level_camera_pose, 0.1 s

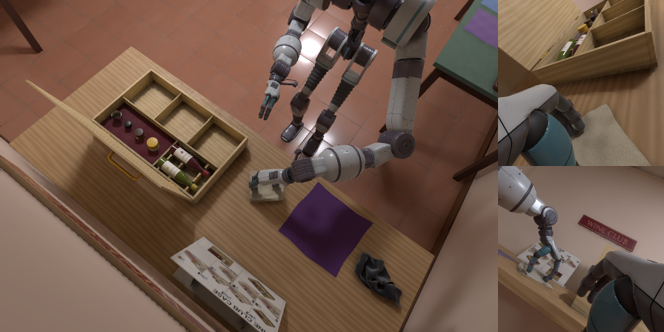R 189 1343 862, -29 64 -71, -24 -77 -59, 60, tips 21 18 153, 30 98 155, 6 98 155. L 180 1355 502, -2 100 0, 100 2 3, 63, tips 21 -16 153, 30 -99 155, 6 -99 155. Base. Camera 2197, 7 91 40, 100 -8 0
R547836465471564429476423441060t500500500i500500500m500500500 L545839376498600500600502503063t500500500i500500500m500500500 B500500500

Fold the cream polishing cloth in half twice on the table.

Rt500501500 L545840376498600500600502505062t501500500m499500500
